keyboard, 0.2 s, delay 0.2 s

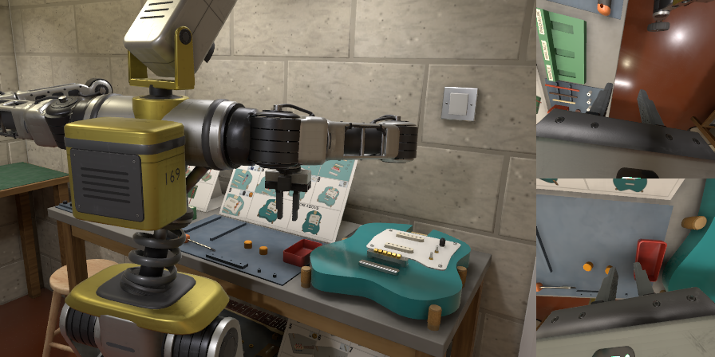R 56 400 1135, 1 100 0, 95 -1 -30, 29. L -449 300 1235, 0 100 0, -58 0 -81, 44. Base. Camera 503, 0 26 97, 100 -1 0

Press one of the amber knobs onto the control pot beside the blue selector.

R> a38 f12 w8
